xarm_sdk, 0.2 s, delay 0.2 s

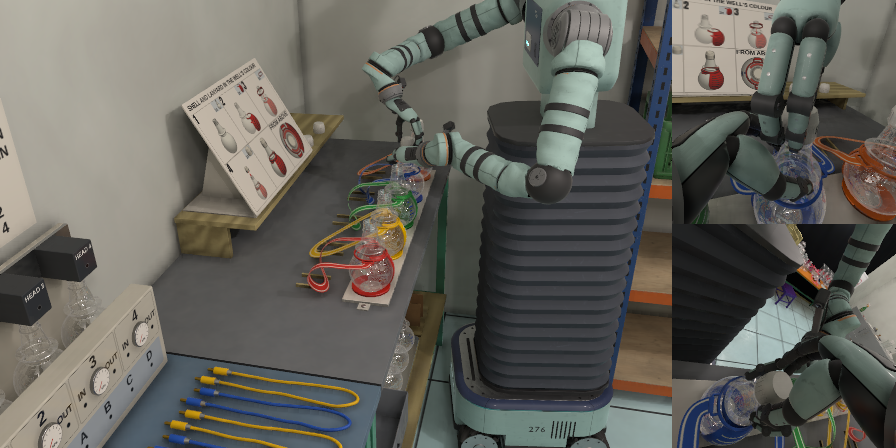R 373 16 973, 0 0 -100, -66 75 0, 47, tips 12 9 104, 20 70 105, 5 69 106. L 375 21 918, -1 -77 -64, -99 8 -9, 43, tips 14 -10 105, 20 -62 105, 6 -70 105. Base. Camera 397 1649 1596, 9 -88 -47, -100 -8 -5
right.set_servo_cartesian([372.7, 16.3, 972.6, -180.0, 0.0, -138.8])
right.set_gripper_position(501)
right.move_thumb(12.4, 9.4, 104.3)
right.move_index(19.5, 69.5, 105.4)
right.move_middle(5.4, 69.4, 105.5)
left.set_servo_cartesian([374.9, 21.0, 918.2, -172.3, -49.9, -100.7])
left.set_gripper_position(455)
left.move_thumb(14.5, -10.3, 104.9)
left.move_index(19.9, -62.1, 104.9)
left.move_middle(5.7, -69.9, 104.7)
base.move(0.0, 0.0, 0.0)

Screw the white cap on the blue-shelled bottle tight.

right.set_servo_cartesian([372.6, 17.1, 973.3, -180.1, 0.1, -130.1])
right.set_gripper_position(508)
right.move_index(20.1, 69.5, 105.4)
right.move_middle(5.4, 70.1, 105.6)
left.set_servo_cartesian([375.1, 21.3, 917.2, -172.1, -49.8, -100.8])
left.set_gripper_position(300)
left.move_thumb(14.1, -29.9, 101.7)
left.move_index(18.9, -53.8, 103.2)
left.move_middle(4.8, -64.0, 103.8)
base.move(0.0, -0.1, 0.0)
